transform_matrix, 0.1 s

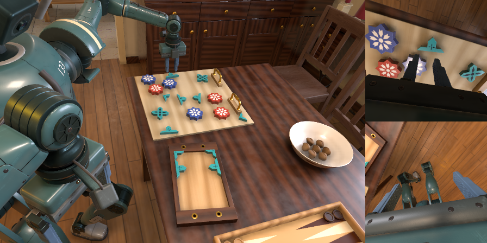R 310 -201 290, 0 0 -100, -18 -98 0, 110. L 236 625 70, 0 0 -100, 83 56 0, 31. Base. Camera 495 -372 701, -13 72 -68, 97 25 8
right matrix: 0.984 -0.180 0.002 0.310 -0.180 -0.984 0.002 -0.201 0.002 -0.003 -1.000 0.290; gripper: 0.110
left matrix: -0.558 0.830 0.003 0.236 0.830 0.558 -0.004 0.625 -0.004 0.000 -1.000 0.070; gripper: 0.031
base: 0.000 0.000 0.000

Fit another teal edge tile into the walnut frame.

right matrix: 0.984 -0.180 0.002 0.310 -0.180 -0.984 0.002 -0.201 0.001 -0.002 -1.000 0.290
left matrix: -0.630 0.776 -0.005 0.227 0.776 0.630 0.001 0.650 0.003 -0.003 -1.000 0.059
